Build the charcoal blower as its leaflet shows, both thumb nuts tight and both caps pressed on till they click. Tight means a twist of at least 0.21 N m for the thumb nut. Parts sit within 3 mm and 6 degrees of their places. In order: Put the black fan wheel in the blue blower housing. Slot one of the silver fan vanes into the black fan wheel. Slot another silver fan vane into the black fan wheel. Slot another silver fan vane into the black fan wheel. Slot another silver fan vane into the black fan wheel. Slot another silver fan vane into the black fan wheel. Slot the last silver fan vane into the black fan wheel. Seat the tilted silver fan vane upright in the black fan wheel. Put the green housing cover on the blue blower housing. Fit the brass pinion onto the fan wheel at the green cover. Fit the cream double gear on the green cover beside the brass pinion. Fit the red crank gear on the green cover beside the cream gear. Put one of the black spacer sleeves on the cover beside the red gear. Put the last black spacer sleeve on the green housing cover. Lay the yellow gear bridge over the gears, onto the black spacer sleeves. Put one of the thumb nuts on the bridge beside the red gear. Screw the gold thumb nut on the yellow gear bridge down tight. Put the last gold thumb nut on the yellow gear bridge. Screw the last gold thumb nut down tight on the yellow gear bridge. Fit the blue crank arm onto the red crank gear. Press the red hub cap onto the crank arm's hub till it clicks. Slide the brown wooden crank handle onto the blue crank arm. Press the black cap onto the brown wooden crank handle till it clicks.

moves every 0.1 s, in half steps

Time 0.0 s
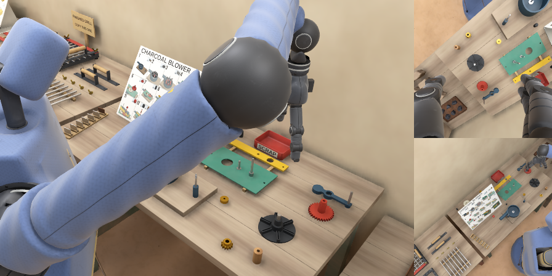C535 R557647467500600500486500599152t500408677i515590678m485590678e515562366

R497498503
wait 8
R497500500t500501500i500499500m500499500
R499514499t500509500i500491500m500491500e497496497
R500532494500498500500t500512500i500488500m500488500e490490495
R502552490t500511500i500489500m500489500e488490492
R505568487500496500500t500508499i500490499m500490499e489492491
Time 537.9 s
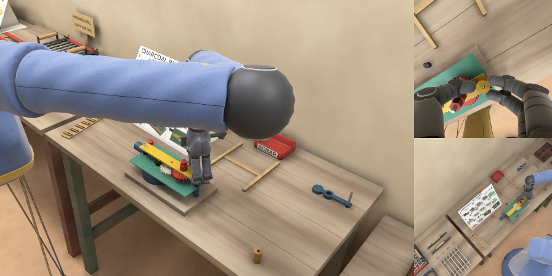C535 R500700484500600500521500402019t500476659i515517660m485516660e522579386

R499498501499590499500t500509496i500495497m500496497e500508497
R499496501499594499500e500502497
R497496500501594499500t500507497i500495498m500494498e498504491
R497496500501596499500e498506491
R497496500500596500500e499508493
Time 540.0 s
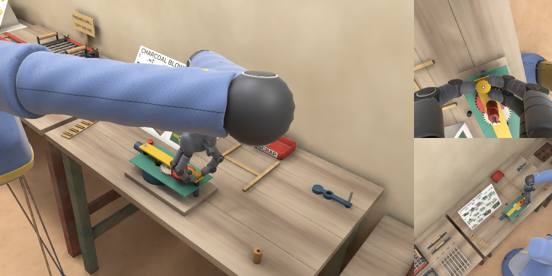C535 R500700485500600500413500450022t500475659i515518660m485521661e522581386

R496496504500402500500t500495500i500513500e500496497
R496496501500402500500t500497500i500512500m500505500e499496496
R497498500500412500500i500504500e499498496
R496498498500444500500t500501500i500499500e499502496
Ri500497500
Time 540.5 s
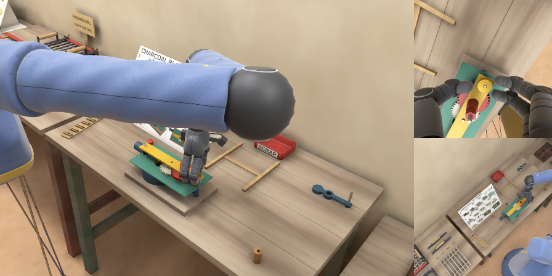C535 R500700485500600500473500404037t500470659i515531660m485528661e522580387

hold
R497500500500500500500
hold
hold
hold
R499496499
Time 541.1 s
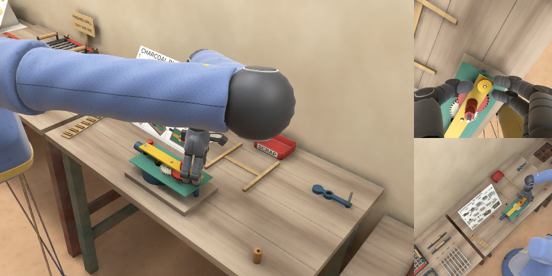C535 R500700485500600500474500403035t500471659i515528660m485528661e522580387

R500496497
hold
R497498500
hold
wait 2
Rt500504500i500495500m500494500
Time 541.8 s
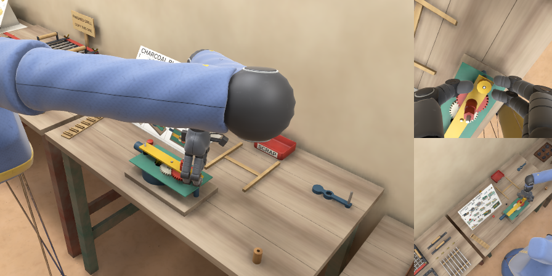C535 R500700485500600500474500403035t500471659i515528660m485528661e522580386

hold
Rt500504500i500495500
Rt500503500i500495500m500494500
Rt500503500i500495500m500494500
Rt500503500i500495500m500494500
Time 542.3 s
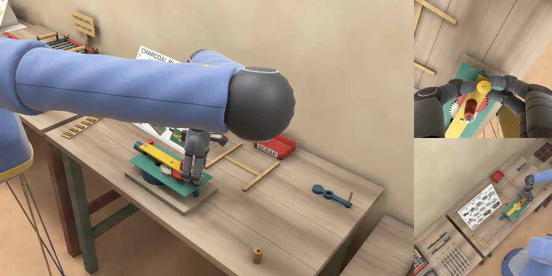C535 R500700485500600500474500403021t500476659i515520660m485519661e522580386

Rt500504500i500495500m500494500
Rt500504499i500495500m500500499
Rt500500499i500499500m500498499
Rt500504497i500497498m500495497
Rt500508495i500494496m500491495
Rt500509495i500492496m500490495
R497496500500504500500t500509495i500492496m500490495
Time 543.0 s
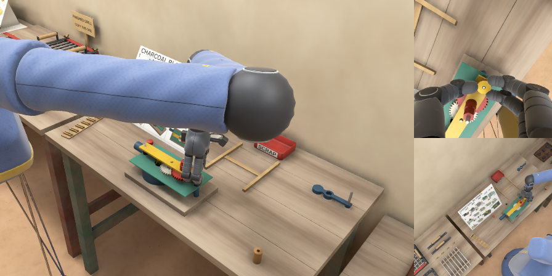C535 R500700485500600500474500403015t500479658i515517659m485517660e522580386

R497496500500512500500t500507497i500494497m500492497
R499496501501516499500
R499494501500518497500t500508496i500494497m500491496
R497496500499520499500t500509495i500493496m500490495
R499496501500520500500t500511494i500492496m500489494
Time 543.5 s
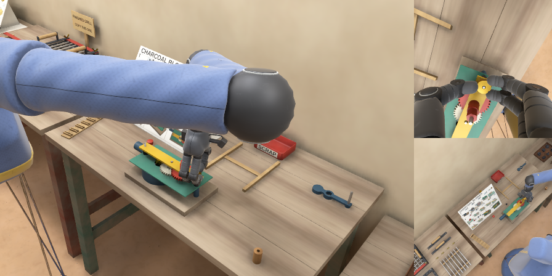C535 R500700485500600500461500408015t500479658i515516659m485517660e522580386

R499496501500518500500
R497496500500514500500m500488494
R497496500500494500500
hold
hold
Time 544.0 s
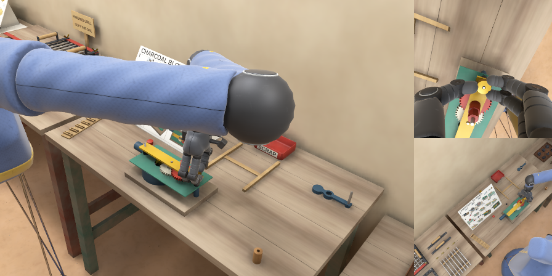C535 R500700485500600500459500409014t500480658i515516659m485517660e522581385

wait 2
Rt500505497i500496498m500494497
Rt500501500i500499500m500499500
Rt500498500i500501500m500501500
Rt500497500i500503500m500503500
Rt500496500i500504500m500504500
Rt500493500i500510500m500509500
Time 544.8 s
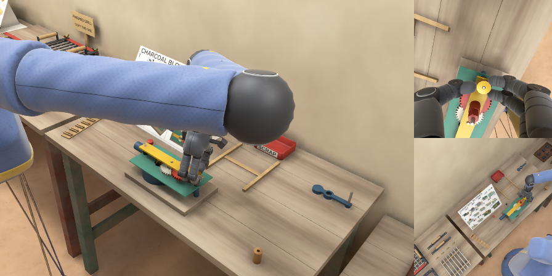C535 R500700485500600500458500409021t500476658i515519660m485520660e522581385

Rt500490501i500515500m500514499
Rt500492501i500512500m500510499
Ri500506500
Rt500499499m500501500
R497492500t500500499
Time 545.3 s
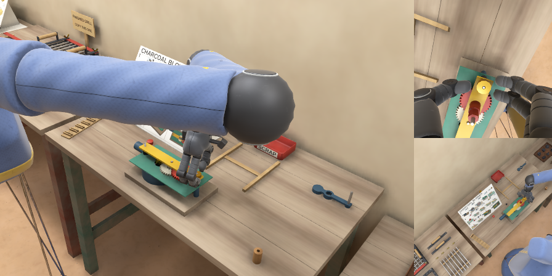C535 R500700485500600500458500409043t500466658i515532660m485531660e522581385

R497482500
R497474500
R497470500e496478493
R497476500e496476496
hold
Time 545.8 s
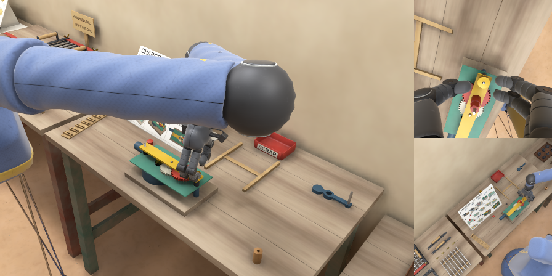C535 R500695485500600500458501409043t500467658i515532660m485531660e521576385

hold
hold
hold
R499476501500502500500e497486494
R503454506500506500500e497472494
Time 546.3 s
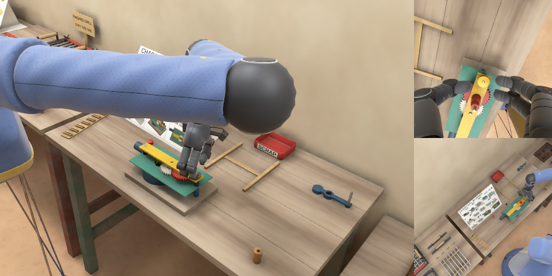C535 R501693484500600500458500409043t500467658i515532660m485531660e521575385

R510444520500514500500e498452510
R517450533500520500500e500452524
R525464548499528499500e507468537
R530478554499534499500e511484544
R534492561500536500500e512494554
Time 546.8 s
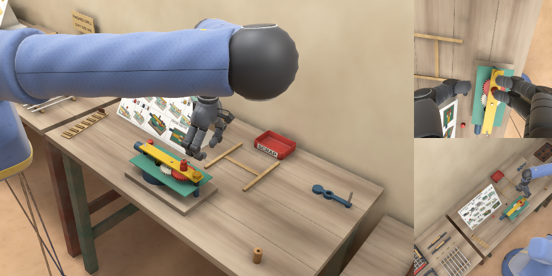C535 R507683495500600500437500422043t500467658i515532660m485531660e522565393

R535496565500538500500
R537496567500538500500
R535496568501538499500e510498559
R534498567501538499500e506478565
R535500565501538499500e503474568
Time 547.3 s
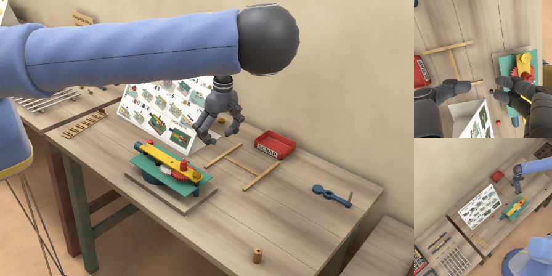C535 R518683513499600500414499449043t500467658i515532660m485531660e525562410

R539502567501538499500e504490564
R541506568501536499500
R542508567500536497500
R544512566500538497500
R545512567501538499500
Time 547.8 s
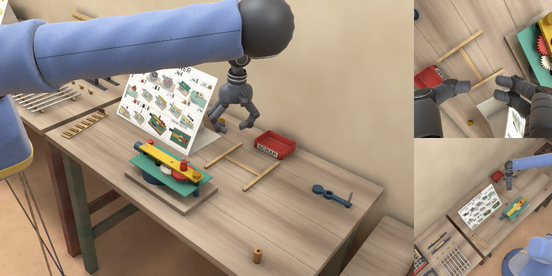C535 R530686531500600499402499481043t500467658i515532660m485531660e526562428

R544514569501538499500e501520567
R544514569501536499500e498518569
R544514569500538497500
R545516567500538497500
R545514567503538497500
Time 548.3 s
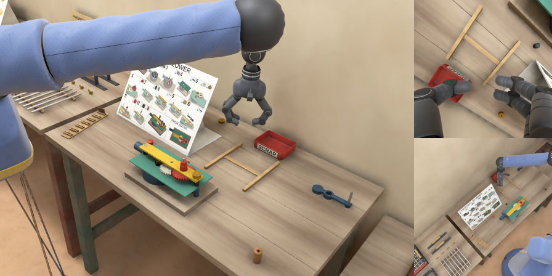C535 R542691549499600499401499516043t500467658i515532660m485531660e525568447

R542516567503538497500
R541514568500538497500
R528514569500536497500e485528581
R512514573500536497500e482528578
R487516577500532497500e479532578
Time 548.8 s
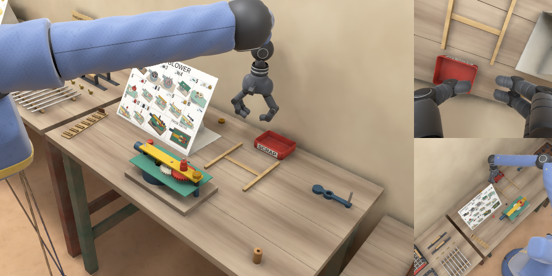C535 R550695566499600499411500545043t500467658i515532660m485531660e522575466

R465518586501530499500e475534582
R446518590501528499500
R435518589501526499500
R430528583501520499500
R431540576503514500500
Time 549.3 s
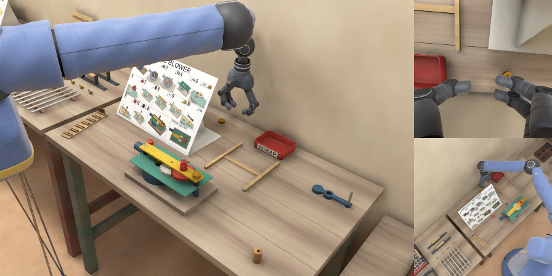C535 R536703590499600500425500566043t500467658i515532660m485531660e515583487

R439542564504506502500
R448540550506502503500e480536543
R460532536
R470522527
R482512513503500500500
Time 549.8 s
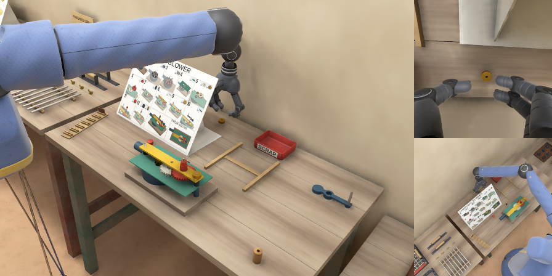C535 R525712601497600502427497568043t500467658i515532660m485531660e510590497

hold
hold
hold
hold
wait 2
R497502500
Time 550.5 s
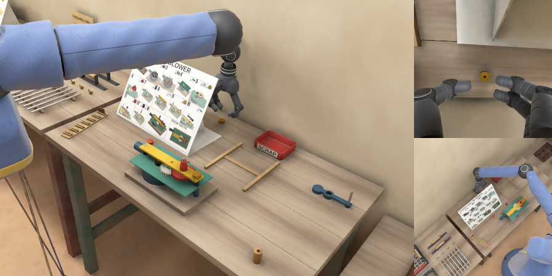C535 R525712602497600503427496568043t500467658i515532660m485531660e510591497

R497508500
R496514501
R496518501
R494520500
R494520500
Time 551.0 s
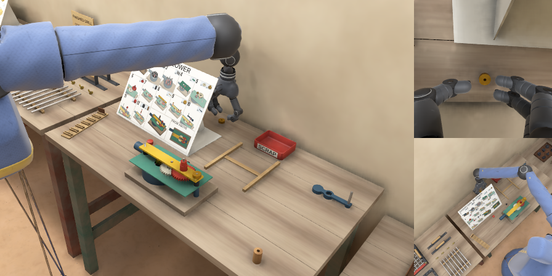C535 R525716602497600503427496568043t500467658i515532660m485531660e509594497

R494518500
R494516500
R496512498
R497508500
R497502500
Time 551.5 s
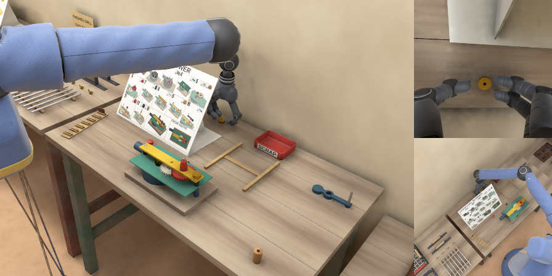C535 R524721602497600503427496568043t500467658i515532660m485531660e509597498

hold
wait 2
R499498499
R499500499
R497500500
R497500500
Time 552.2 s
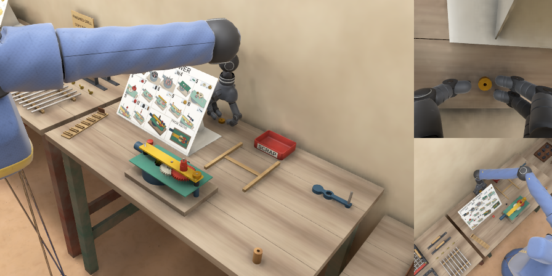C535 R524722602497600503427496568043t500467658i515532660m485531660e509597498

R497502500
R497502500
R497502500
R497502500
R497502500
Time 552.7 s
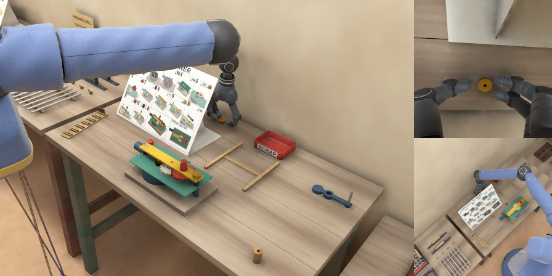C535 R524723602497600503427496568043t500467658i515532660m485531660e509598498

R497502500
hold
R496502498
R496502498
R497502500
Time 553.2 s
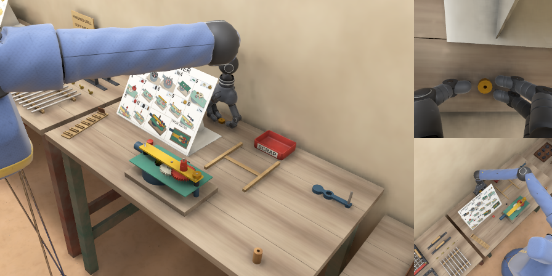C535 R524724602497600503427496568043t500467658i515532660m485531660e508599498

R497500500
R497502500
R497504500t500500501
R497496500
hold
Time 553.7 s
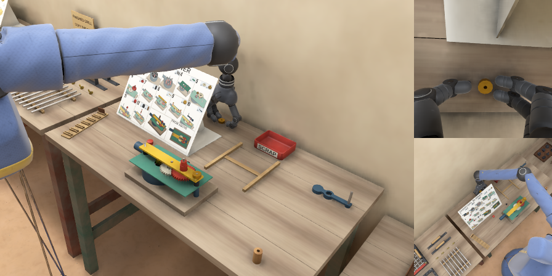C535 R524724602498600503427496568042t500467658i515532660m485531660e508599499

hold
hold
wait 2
Rt500505500i500495500m500495500
R494498500
R493498501t500505500
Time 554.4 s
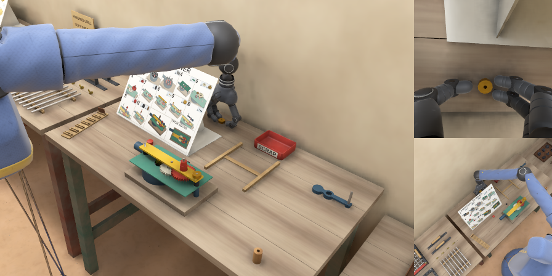C535 R524724602497600503427496568036t500470658i515529660m485528660e508599498

R493498501t500503500i500495500m500495500
Rt500502500m500495500
Rt500502500i500495500
Rt500503500i500495500m500495500
Rt500503500m500495500
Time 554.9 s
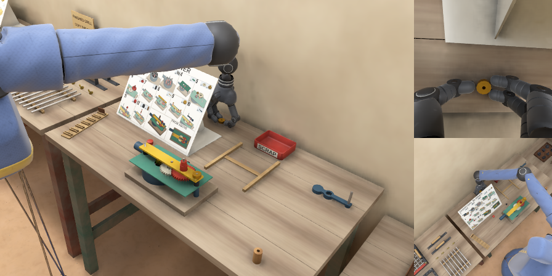C535 R523724602497600503427496568026t500474658i515522660m485522660e508599499

Rt500504500i500495500
Rt500504500i500496500m500495500
Rt500504500i500496500m500499500
Rt500498500i500495500m500501500
Rt500501499i500499499m500498499
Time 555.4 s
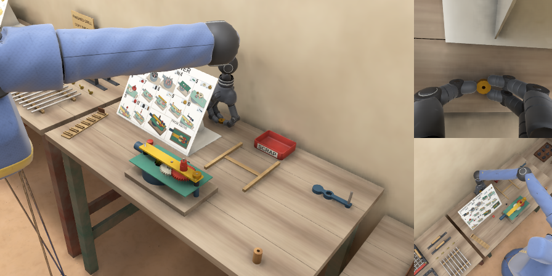C535 R523724602497600503427496568018t500477659i515518660m485519660e508599499

Rt500504498i500497498m500495498
Rt500506497
R497498500t500505498m500497499
Ri500497499m500497499
R497496500
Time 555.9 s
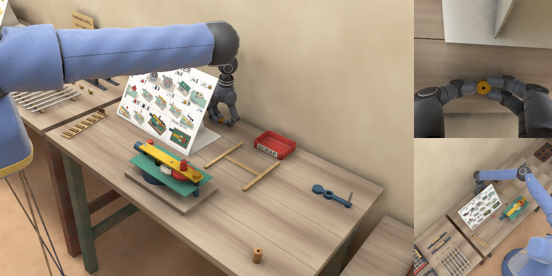C535 R523724602497600503427496568016t500478658i515517659m485517660e508599499

R497494500t500506498i500495498m500495498
R497490500m500494498
R497486500t500507498
R497482500i500495498
R497480500t500507497
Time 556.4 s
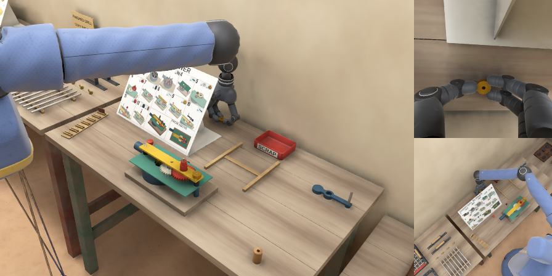C535 R523722602497600503427496568015t500479658i515516659m485517660e509598498

R499480501i500494498m500494497
R499480501
R497480500m500493497
R497482500
R497484500
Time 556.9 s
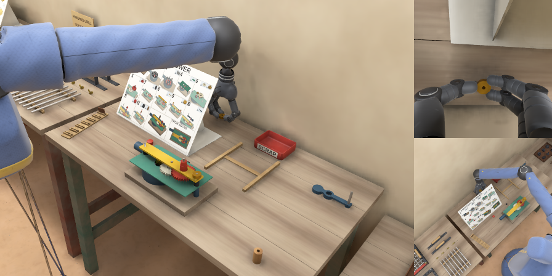C535 R524718602497600503427496568015t500479658i515516660m485516660e509596497

R496488498t500508496
R496490498i500494497
hold
hold
hold
hold
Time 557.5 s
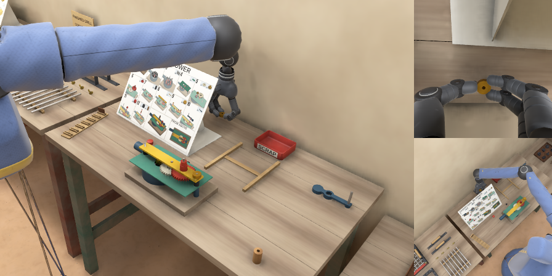C535 R523717602497600503427496568015t500479658i515516660m485517660e509595497

hold
R508482490
R521466478
R537446463
R545436451499498501500
R552432441499492501500e523456457
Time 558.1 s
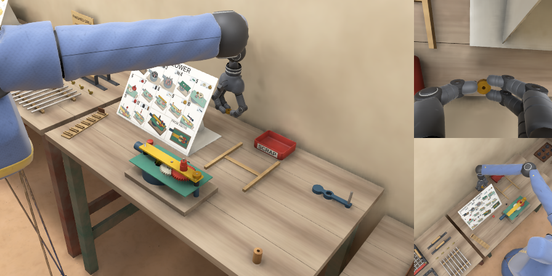C535 R529709597498600503427496568015t500479658i515516660m485517660e514589490

R557442432500486500500
R560454423499476499500
R558466415499470501500
R551470413499466501500
R545472413499466499500e518472437
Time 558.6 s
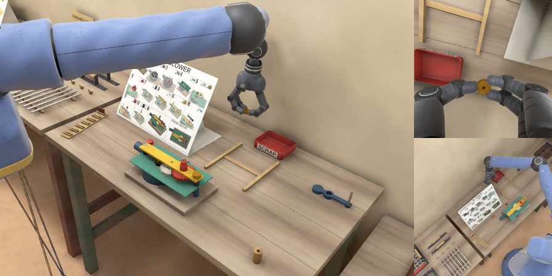C535 R546697575496600502413496550015t500479658i515516660m485517660e521579471

R520474424499464499500e514472447
R499478436499464501500e511478455
R481480447499462501500e509480459
R471484451500462500500e507482461
R462484453500462500500
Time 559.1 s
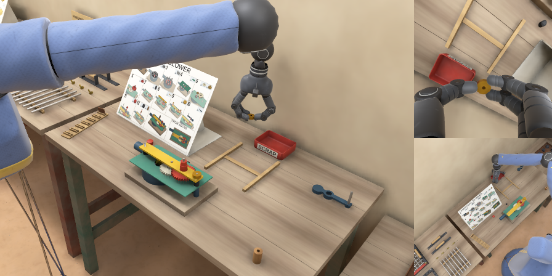C535 R547692559496600501402496521015t500479658i515516660m485517660e524571456

R460484453499462501500
R460482453499462501500
R458484451499462501500
R455484451499462501500
R457482453499460501500
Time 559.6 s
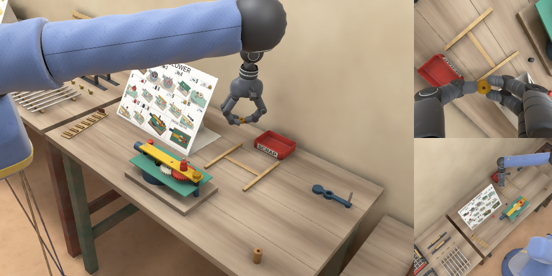C535 R537689546496600500401496486015t500479658i515516660m485517660e526566443

R458482454500462500500e500478465
R458482454500462500500
R457482453499462501500
R455484451499462501500
R457484456499462501500
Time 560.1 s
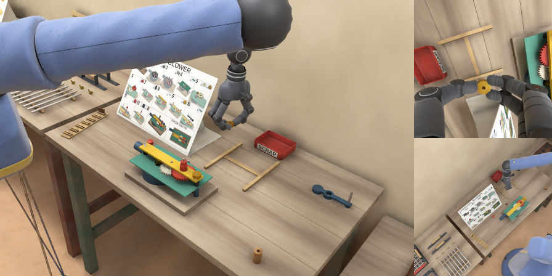C535 R525685532497600499414497450015t500479658i515516660m485517660e526560432

R455486457499462501500
R452488462499462501500
R452488468500462500500e497486479
R456490475499460501500
R458492481499460501500
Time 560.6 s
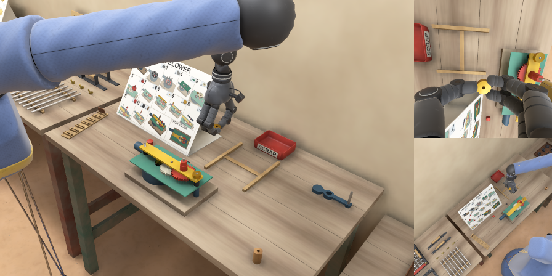C535 R514682523498600497437496422015t500479658i515516660m485517660e525556425

R461494487499462501500
R459496488500462500500
R457496491500462500500
R455496492500462500500e498492507
R455496492499462501500e498490510
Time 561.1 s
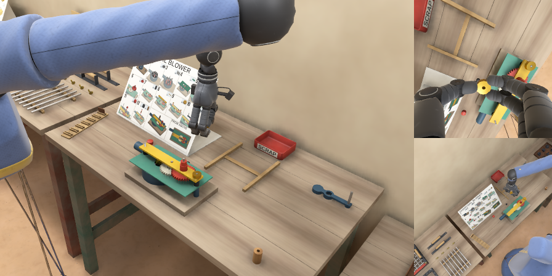C535 R504682520499600497468496405015t500479658i515516660m485517660e524554425

R456498494499462501500e497494508
R456498494500462500500e498496507
R456496494500462500500
R456494494500462500500
R455498492499462501500
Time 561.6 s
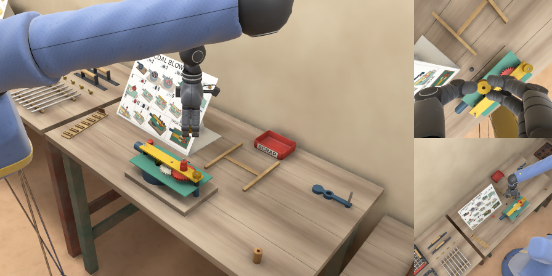C535 R493682518500600496503496400015t500479658i515516660m485517660e524552428

R456496494500462500500
R456496494500462500500
R455498495500462500500
R455500498499462501500e496494517
R456502499499462501500e498494518
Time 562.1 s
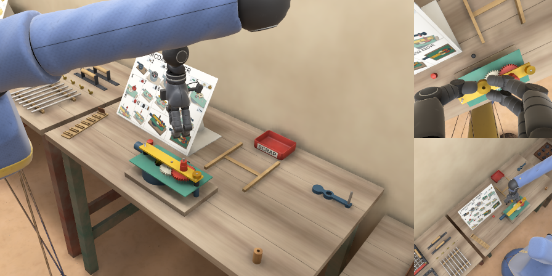C535 R482682517502600496537496407015t500479658i515516660m485517660e523550433

R459502500500462500500e499498517
R462502503500462500500e499500517
R466506501500462500500e499504517
R469506504500462500500e501504516
R469504507501460501500
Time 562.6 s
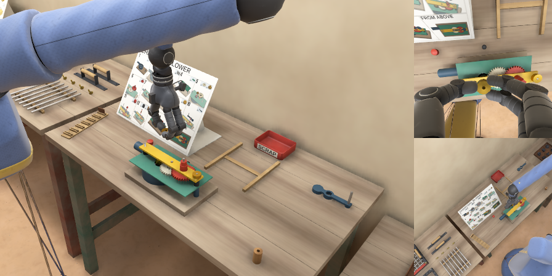C535 R473683517503600497567496426015t500479658i515516660m485517660e522549439

R469506507500460500500
R470506506500462500500
R470508509500462500500
R468508510500462500500
R468508510500462500500e497502527
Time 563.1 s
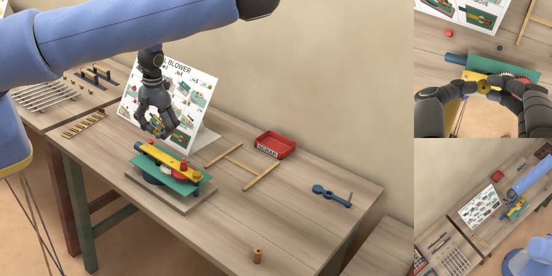C535 R466686519504600498589496454015t500479658i515516660m485517660e522551447

R468508510500462500500
R468510510500462500500
R468510510500464500500
R473508509500466500500
R477506507500472500500
